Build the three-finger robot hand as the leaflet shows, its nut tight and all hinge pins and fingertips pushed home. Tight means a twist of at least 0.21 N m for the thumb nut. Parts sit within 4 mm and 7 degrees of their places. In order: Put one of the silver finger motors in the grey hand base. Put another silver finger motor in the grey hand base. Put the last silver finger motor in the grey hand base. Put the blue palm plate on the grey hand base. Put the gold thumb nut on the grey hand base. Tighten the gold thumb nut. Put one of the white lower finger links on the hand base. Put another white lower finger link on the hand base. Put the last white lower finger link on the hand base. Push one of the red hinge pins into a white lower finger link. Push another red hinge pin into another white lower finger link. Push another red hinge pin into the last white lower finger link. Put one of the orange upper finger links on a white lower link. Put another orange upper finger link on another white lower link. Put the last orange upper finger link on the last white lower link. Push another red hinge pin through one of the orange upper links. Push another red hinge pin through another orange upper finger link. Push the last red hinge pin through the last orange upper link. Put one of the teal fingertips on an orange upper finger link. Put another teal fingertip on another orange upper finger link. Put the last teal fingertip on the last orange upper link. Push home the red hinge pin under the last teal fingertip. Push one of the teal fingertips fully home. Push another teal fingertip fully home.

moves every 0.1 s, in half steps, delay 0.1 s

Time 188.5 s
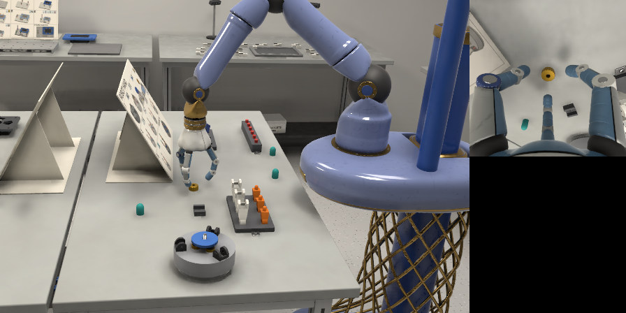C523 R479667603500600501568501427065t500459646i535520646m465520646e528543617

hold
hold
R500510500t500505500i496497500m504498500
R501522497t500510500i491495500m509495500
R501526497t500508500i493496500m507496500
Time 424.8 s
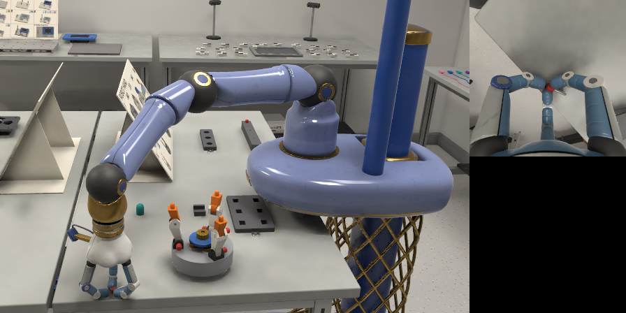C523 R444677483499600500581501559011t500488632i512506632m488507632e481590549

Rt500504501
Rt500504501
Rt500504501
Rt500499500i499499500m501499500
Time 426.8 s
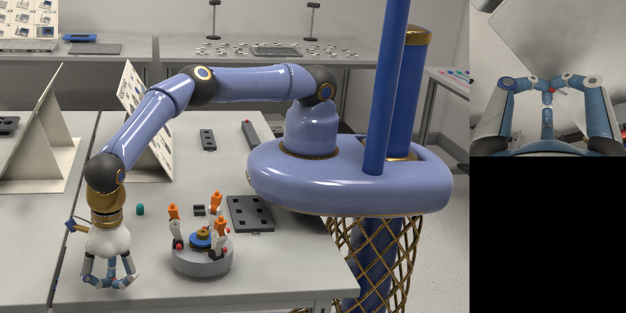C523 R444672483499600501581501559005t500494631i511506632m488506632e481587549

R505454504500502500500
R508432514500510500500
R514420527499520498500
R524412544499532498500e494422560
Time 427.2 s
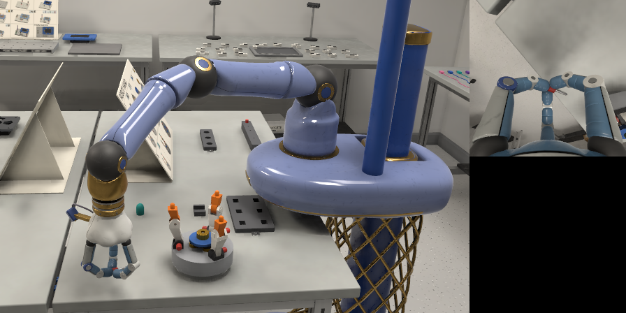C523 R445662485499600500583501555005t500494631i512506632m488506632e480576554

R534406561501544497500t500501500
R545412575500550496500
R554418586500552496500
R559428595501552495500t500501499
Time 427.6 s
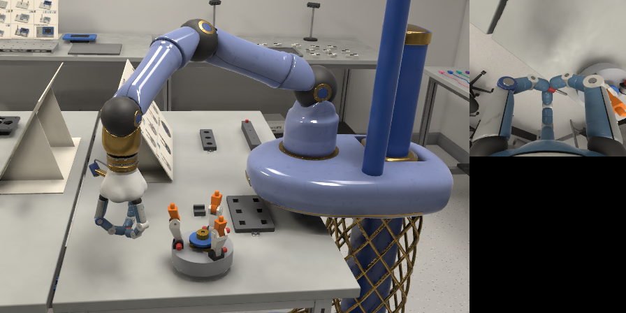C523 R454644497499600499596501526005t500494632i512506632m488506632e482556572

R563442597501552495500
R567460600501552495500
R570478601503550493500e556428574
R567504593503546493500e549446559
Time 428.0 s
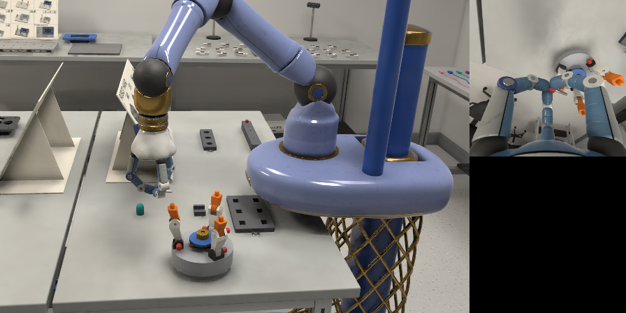C523 R467633517501600499599499490005t500494631i512506632m488506632e494537589

R559530574501540495500e538464540
R545552552501532495500e516484516
R534564533502524496500e496502498
R523558512501512497500
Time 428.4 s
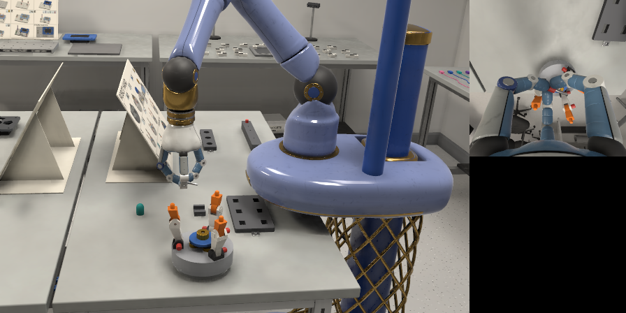C523 R479640531503600499593497464005t500494631i512506632m488506632e498532593

R521548499500506500500
R519532493500502500500i495500497
R518522491
R510512494
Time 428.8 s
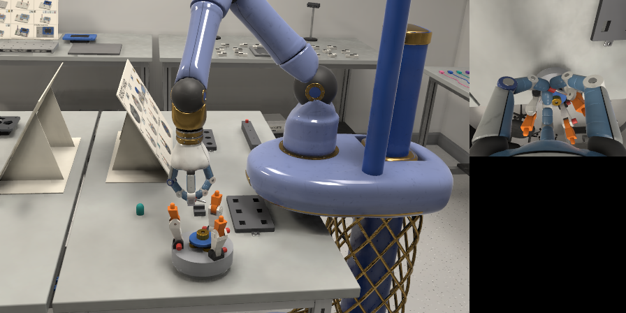C523 R483650530504600499592496460005t500494631i511506632m488506632e496535590

R505506497
hold
R502500499
hold
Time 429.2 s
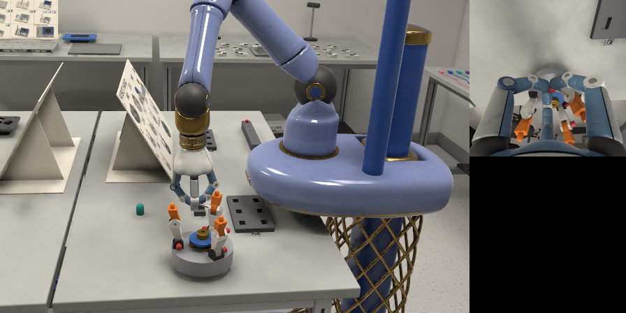C523 R484651530504600499592497460005t500494631i511506631m488506632e496535589

R500500500
Ri496499498
hold
R502500499
R506500494500498500500
R508502490
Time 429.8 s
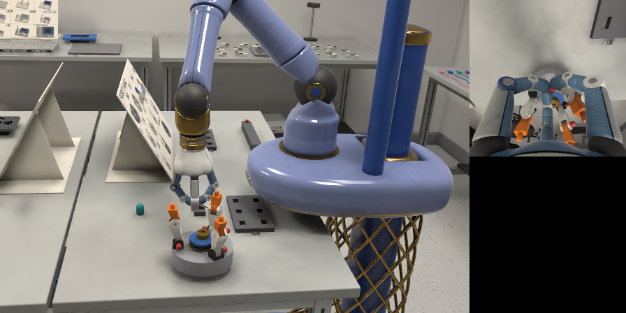C523 R485651529504600499592497460005t500494631i511506632m488506632e496535588

R507502491
R504500495
Rm505499497
hold
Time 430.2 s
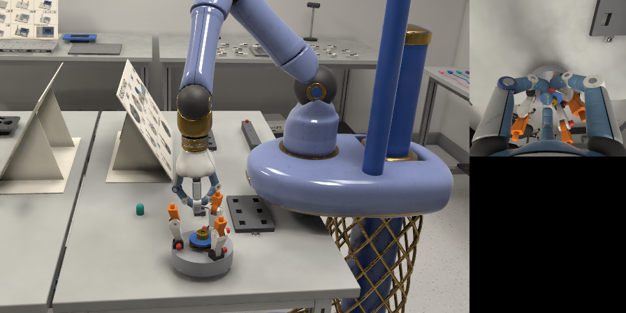C523 R486651528504600499592497461005t500494631i511506632m488506632e495535587

hold
hold
hold
R511500496
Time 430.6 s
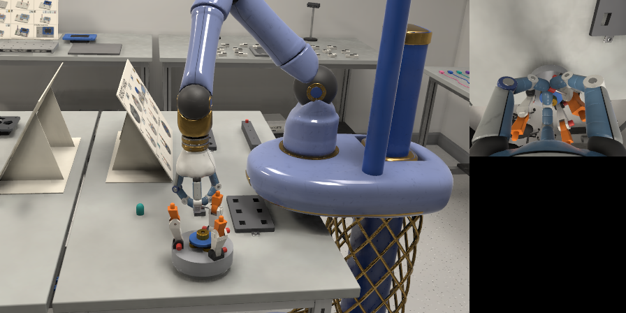C523 R486651528504600499592497461005t500494631i512506632m488506632e495535587

R521500492
R516498492
R507498496
R502500499
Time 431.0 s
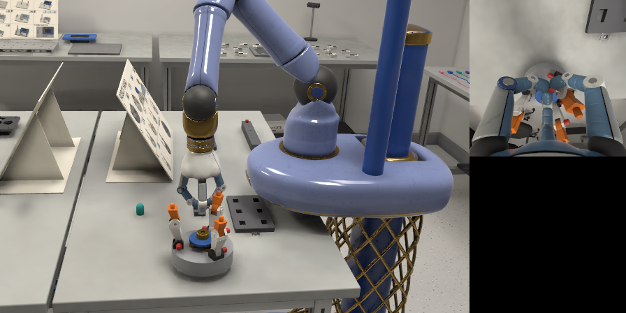C523 R488651527503600499592497461005t500494631i512506632m488506631e496534586

R502502499
hold
hold
Ri495500498
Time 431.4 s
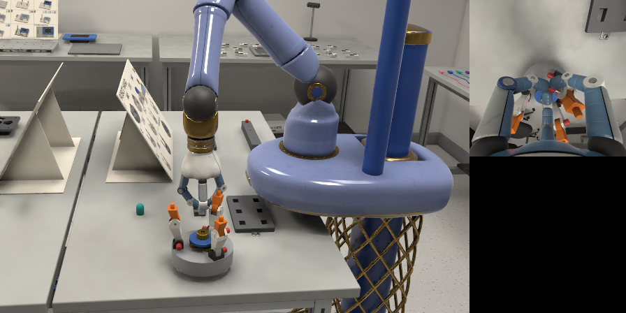C523 R489651527504600499592496461005t500494631i512506632m488506631e496534586

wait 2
Rt500501500i498500499m502500499
Rt500499500i500499500m500500501
Ri501501500m499501500
Rt500498500i501501500m499501500
Rt500498500i502502500m498502500
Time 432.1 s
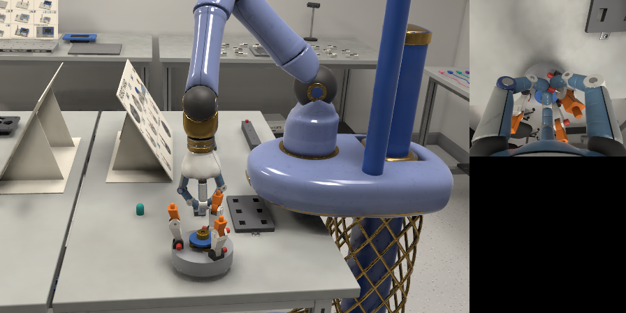C523 R489651527504600499592496461008t500493632i513506632m487506632e496534586

Rt500496500i503502500m497502500
Rt500487501i508506500m492505500
Rt500482502i512508501m488508501
Rt500481501i513509502m487508503
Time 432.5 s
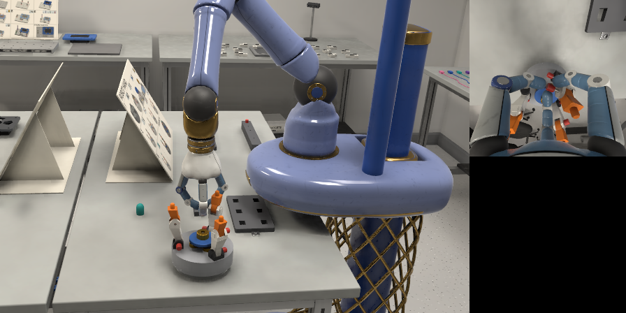C523 R489651527504600499592496461027t500481633i520511632m480511632e496534586

Ri508505501m491505502
Ri503502500m497502500
hold
hold
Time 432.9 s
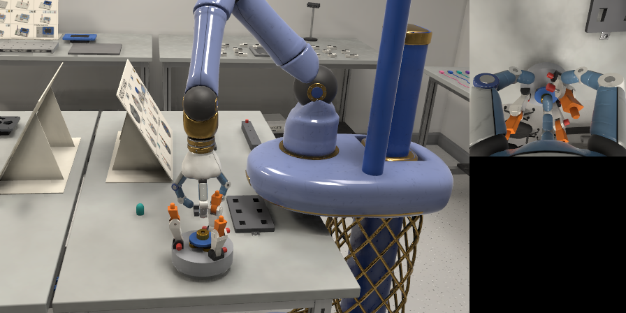C523 R489651527504600499592497461046t500469633i527515633m473516633e496534586

R502498499
R508496498
R513494495
R516494492
R517498494
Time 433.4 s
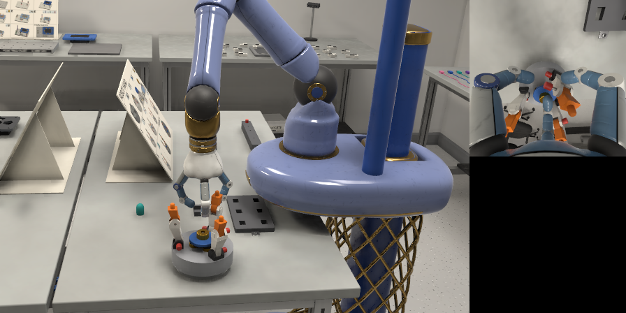C523 R490651526503600499592497461046t500469633i527515633m473516633e497533585

R517500494
R517500494
R516500492
R516500492
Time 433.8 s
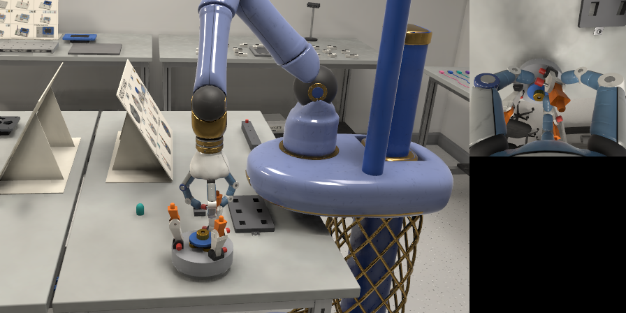C523 R494650524503600499592497461046t500469633i527515633m473516633e498533583

R513500495
R509500495
R503500498
hold
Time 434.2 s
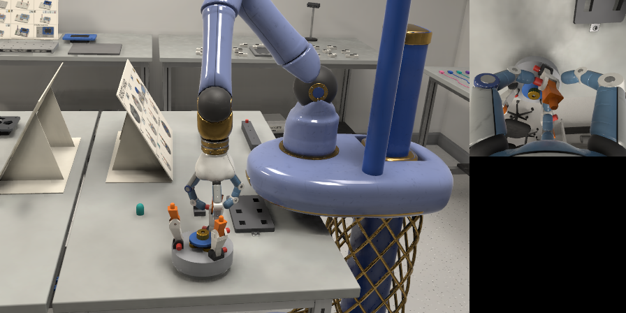C523 R496651523503600499592497461046t500469633i527515633m473516633e499532582

hold
hold
Rt500501499
hold
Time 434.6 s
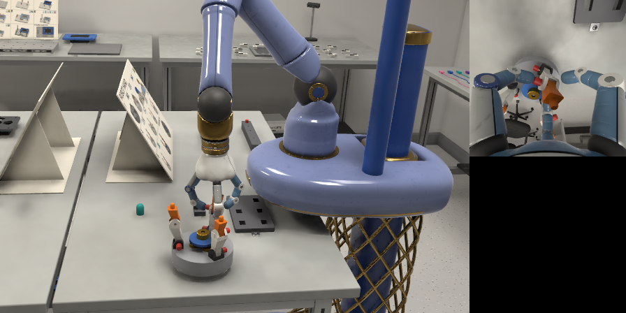C523 R496651523504600499592497461046t500469633i527515633m473516633e499532582

hold
R500480500
R497458502
R495442503503500501500
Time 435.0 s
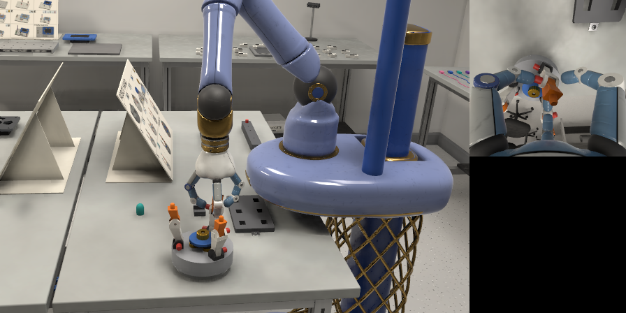C523 R496647523503600499592497461046t500469632i527515633m473516633e501530584

R494438501
R496448500
R497460499
R500478500
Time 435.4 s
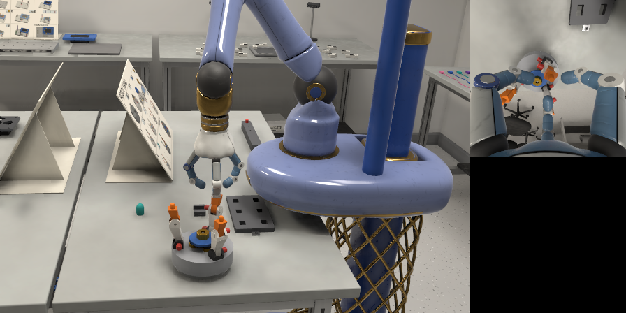C523 R495636524503600500592497461046t500469632i527515633m473516633e506526588

R500490500
hold
hold
hold
Rt500498503i502501502m498501502
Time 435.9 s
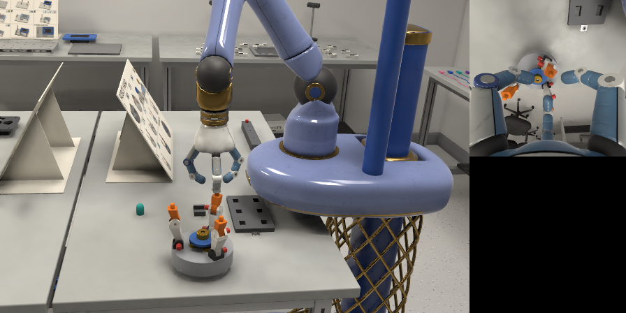C523 R495634524503600501592497461046t500469632i527515633m473516633e507526588

Rt500488510i511507510m489506510
Rt500470515i527516515m473516515
Rt500459512i536521512m464521512
Rt500466505i532518504m468518504
Rt500478499i520511499m480511499
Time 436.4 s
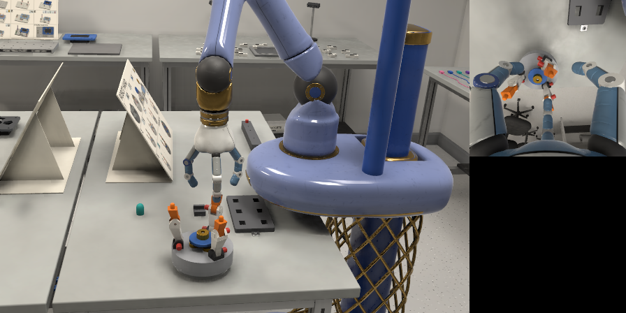C523 R495634524503600501592497461116t500434648i557533648m443533649e507526588

Rt500489498i509505498m491505498
hold
hold
Rt500506500i497498500m503499500
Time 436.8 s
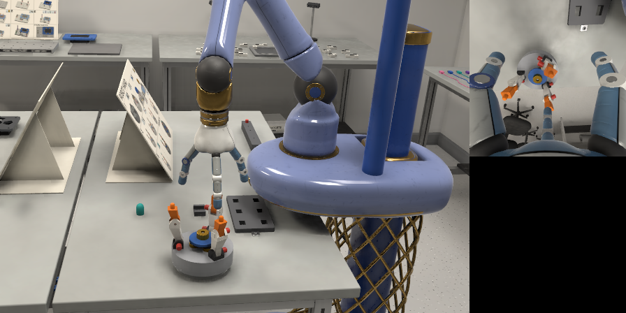C523 R495634524503600501592497461142t500419646i570541647m429541647e507526588

Rt500514500i492496500m508496500
Ri489494500m510494500
Rt500509500i490494500m509494500
Rt500505500i490494500m509495500
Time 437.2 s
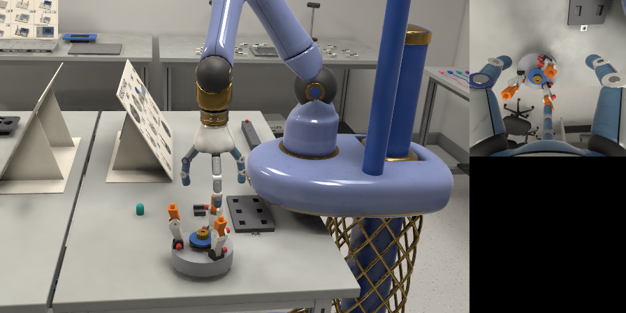C523 R495634524503600501592497461122t500432647i560535647m440535647e507526588

Rt500504500i490494500m509495500
Rt500504500i490494500m509495500
Rt500505500i490494500m509495500
Rt500507500i490494500m509495500
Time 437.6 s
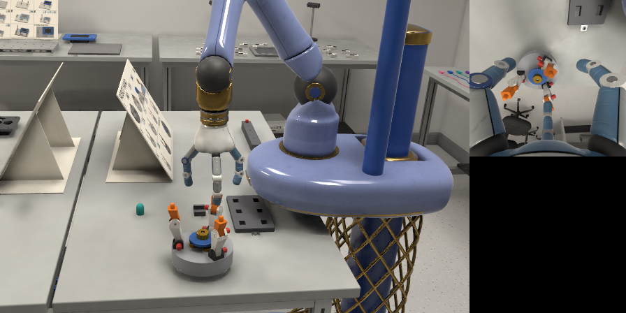C523 R495634524503600501592497461101t500438647i548528647m450529647e507526588

Rt500508500i490494500m510495500
Rt500509500i490494500m510494500
Rt500508500i490494500m510494500
Rt500508500i489494500m510494500
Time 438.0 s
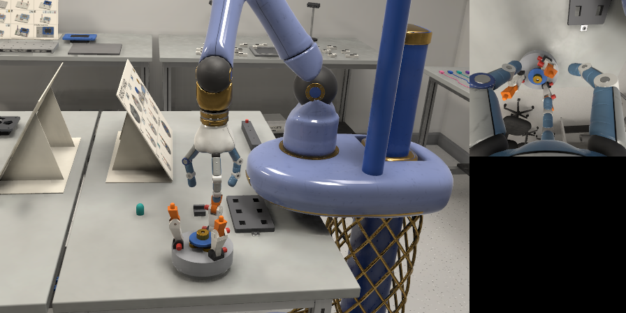C523 R495634524503600501592497461077t500448647i537521647m461523647e507526588

Rt500508500i489494500m511494500
Rt500511500i489494500m511494500
Rt500512500i489494500m511493500
Rt500512500i489494500m511493500
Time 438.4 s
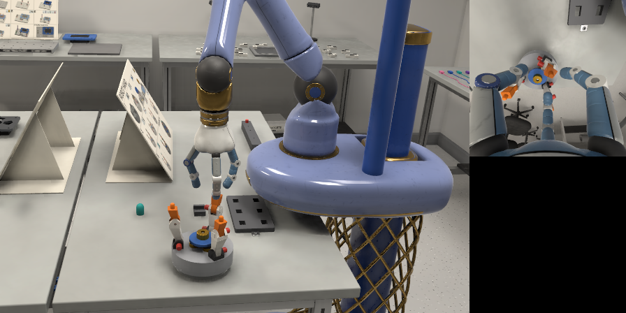C523 R495634524503600501592497461050t500460647i524514647m473516647e507526588

Rt500513500i495497500m511493500
Rt500513500i495497500m506497500
Rt500513499m505498499
Rt500503499i494497498m506497498
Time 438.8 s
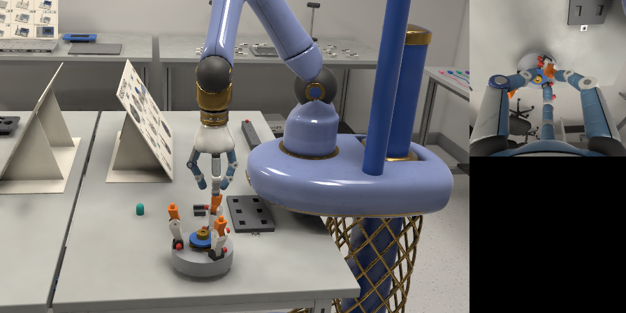C523 R495634524503600501592497461026t500476647i517510647m483510647e507526588

Rt500510496i484491492m516491492
Rt500504500i499500500m500499500
Rt500507498i493496497m506496497
Rt500513495i488493492m512493492
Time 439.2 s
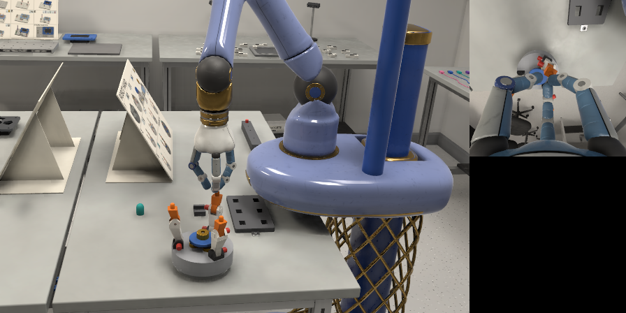C523 R495634524503600501592497461011t500483645i510506644m490506644e507526588

Rt500498501i504502501m497502501
Rt500496503i509505504m491505504
Rt500493504m491507505
hold
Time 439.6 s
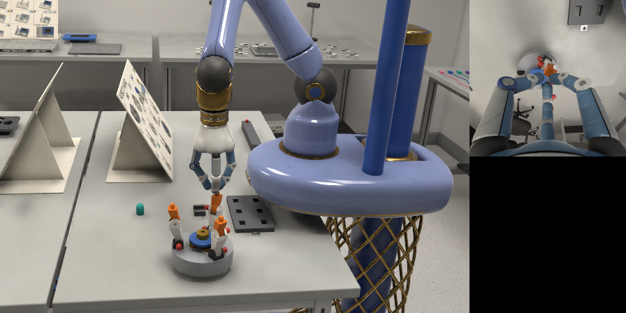C523 R495634524503600501592497461016t500483646i513507646m487507646e507526588

hold
R488490507497500495500
R473484514495500491500
R460496522493500485500
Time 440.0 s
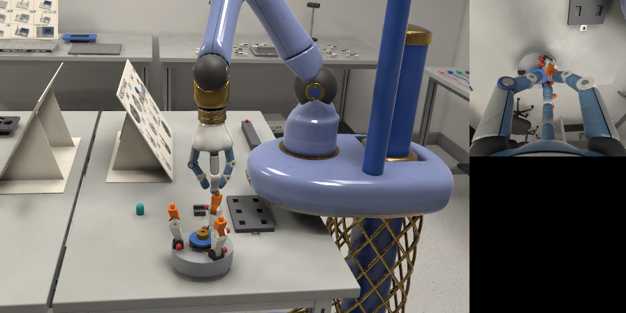C523 R493633525506600499592494461019t500482647i515508646m485509647e506526591

R453518526491500482500
R453548526489500478500e432564546
R459574525487500475500e421584543
R472588519487502475500e425592534
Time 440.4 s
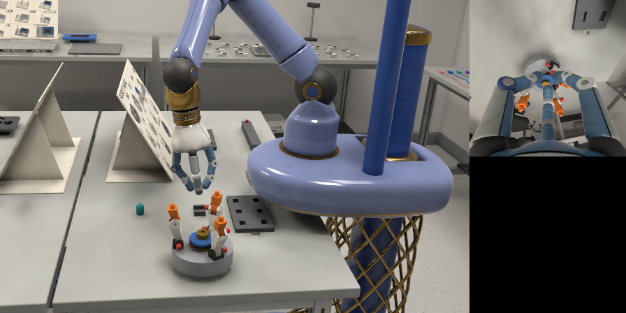C523 R484641530522597491589476462019t500482647i515508646m485509647e492539600

R484588512488502477500
R496576505491500482500
R503560501495500487500
R506542499
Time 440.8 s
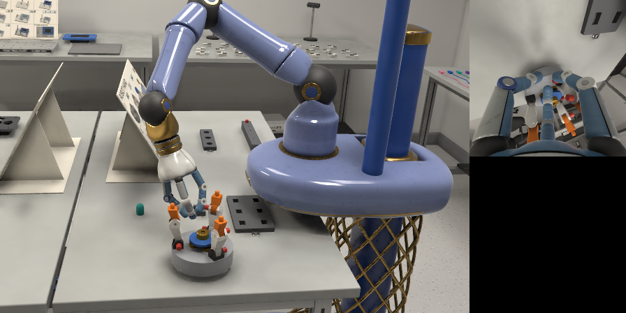C523 R482657531536592485585461464019t500482647i515508646m485509647e481555604

R507528500
R506514499
R503506498
hold
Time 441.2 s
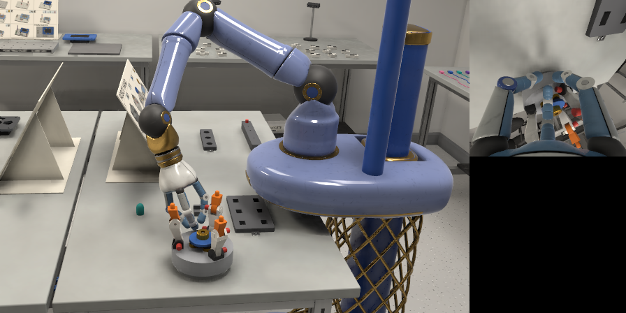C523 R483661531536592485584461463019t500482647i515508646m485509647e480558603

R501500502
R501498502
hold
hold
hold
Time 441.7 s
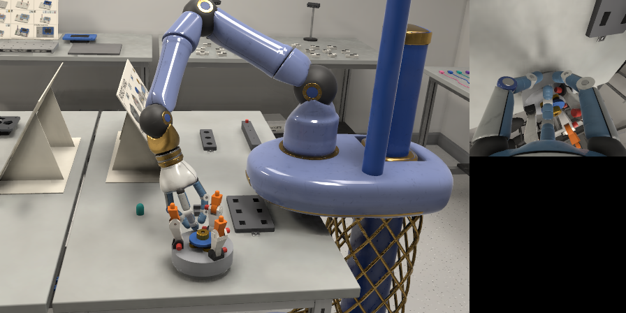C523 R483661531536592485584461463019t500482647i515508646m485509647e480557603

hold
R508500498
R514500496
R517500494
R515500493
R511500496499500498500
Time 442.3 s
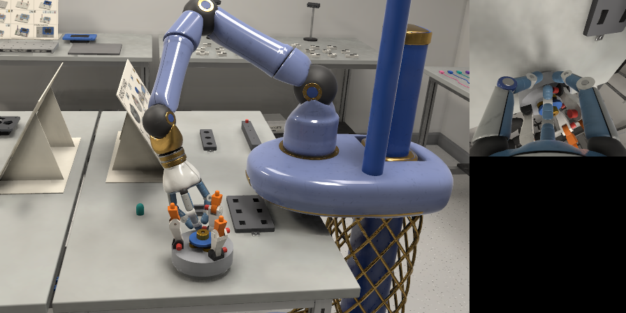C523 R486661530536592485584461463019t500482647i515508646m485509646e481556602

R508500498m498501500
Rm498502501
hold
R502500499m498504501
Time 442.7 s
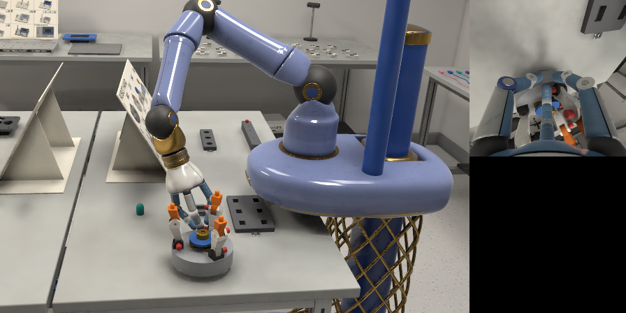C523 R487661530537592484584460463018t500482647i515508646m485506646e480556602

Rm498505502
hold
Rm498506502
hold
Rm498507502
R495492508
R491482520m497508502
R492478545502502499500
